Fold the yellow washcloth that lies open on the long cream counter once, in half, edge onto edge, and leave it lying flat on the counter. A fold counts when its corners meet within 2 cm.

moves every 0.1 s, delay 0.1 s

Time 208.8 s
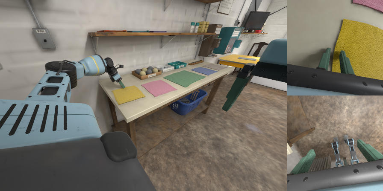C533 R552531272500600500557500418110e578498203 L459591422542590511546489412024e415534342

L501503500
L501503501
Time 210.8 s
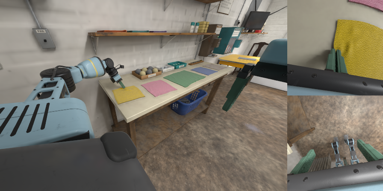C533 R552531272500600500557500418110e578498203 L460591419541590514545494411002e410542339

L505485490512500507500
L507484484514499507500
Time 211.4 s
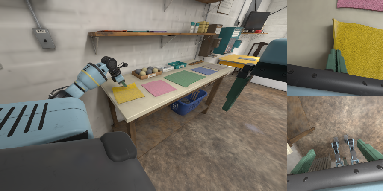C533 R552531272500600500557500418110e578498203 L466582409528588539544525414002e405565333

L506499489505500502500
hold
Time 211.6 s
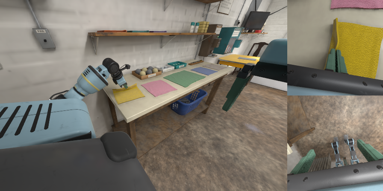C533 R552531272500600500557500418110e578498203 L469581403524585548543535417002e404569331

hold
hold
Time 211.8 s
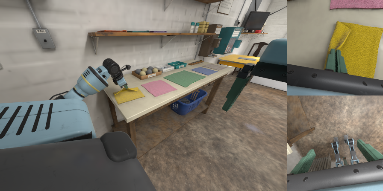C533 R552531272500600500557500418110e578498203 L469581402524584548543536417002e404569331

hold
hold
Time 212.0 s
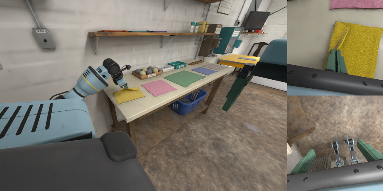C533 R552531272500600500557500418110e578498203 L469582403524584548543535417002e404569331

hold
L507500488505500503500
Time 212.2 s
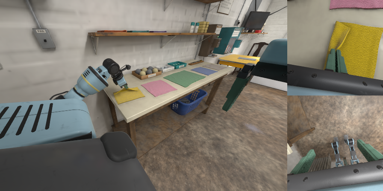C533 R552531272500600500557500418110e578498203 L469582403524585548543535417002e404569331

L514500475510500506500
L517502468512500507500
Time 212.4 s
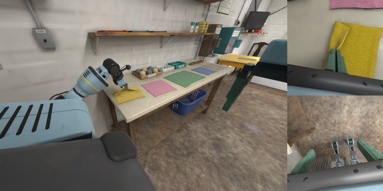C533 R552531272500600500557500418110e578498203 L470582401522584550542538418002e404570330

L517505468511500506500
L516508469508500505500
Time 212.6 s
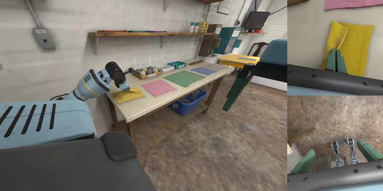C533 R552531272500600500557500418110e578498203 L474582394518580558540548422002e403571329

L515510471505500503500
L513511475
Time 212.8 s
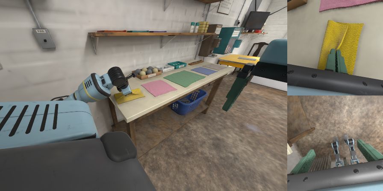C533 R552531272500600500557500418110e578498203 L477583387515576563538554425002e402572329

L511511480
L509510485500500500500
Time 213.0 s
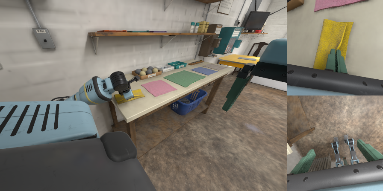C533 R552531272500600500557500418110e578498203 L480586381515575564538556426002e402572329

L506508488
L503504493
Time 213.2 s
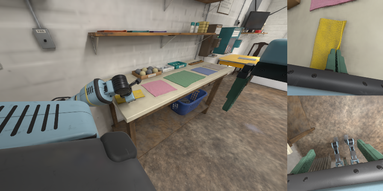C533 R552531272500600500557500418110e578498203 L482588378515575564538556426002e402572329

hold
hold
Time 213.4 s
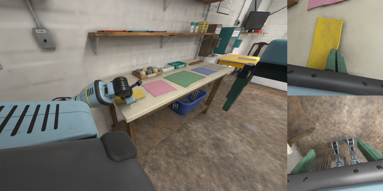C533 R552531272500600500557500418110e578498203 L483589376515575564538556426002e402572329

hold
L500498500500500500512
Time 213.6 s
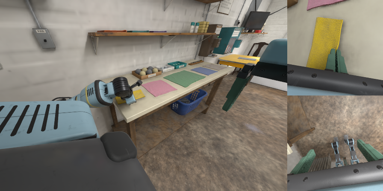C533 R552531272500600500557500418110e578498203 L483589376515575564538556426002e402572329

L501496500500500500526
L501494500
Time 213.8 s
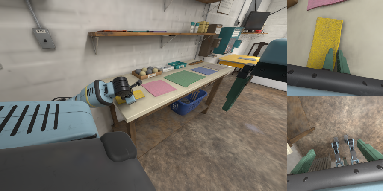C533 R552531272500600500557500418110e578498203 L483588376515575564538556426018e403572329

L500492500499500500511
L500485499497500498500
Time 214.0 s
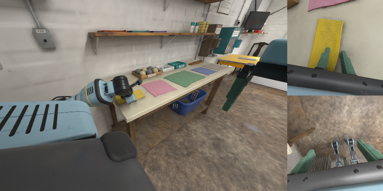C533 R552531272500600500557500418110e578498203 L483587376514575564538556426035e403571330

L499476498493500496524
L494466497488500494500
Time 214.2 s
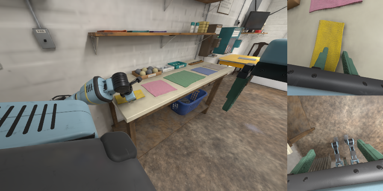C533 R552531272500600500557500418110e578498203 L483583376516577562539553424043e403570330

L489459497485500492535
L484455497484500492500e502486507
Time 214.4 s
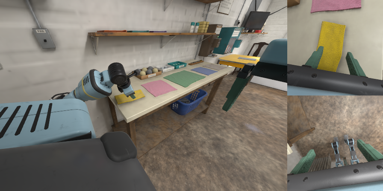C533 R552531272500600500557500418110e578498203 L481575375520582554541543420067e404569332

L481455496484500492536e498478506
L480460496485500492500e497479504
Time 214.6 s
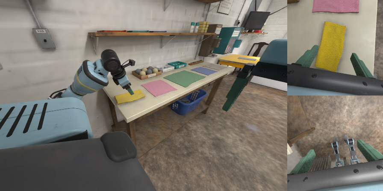C533 R552531272500600500557500418110e578498203 L477565375525586544543531415092e405566333

L482468496487500493500e496483502
L489482498492500496500
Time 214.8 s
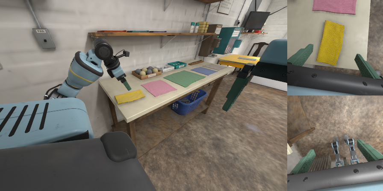C533 R552531272500600500557500418110e578498203 L473557374530589534545519413110e404562334

hold
L500499501
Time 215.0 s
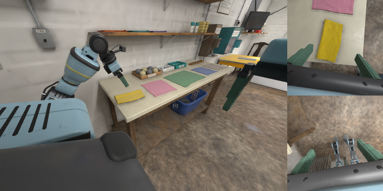C533 R552531272500600500557500418110e578498203 L471554373532590530545513412110e404559334

hold
hold
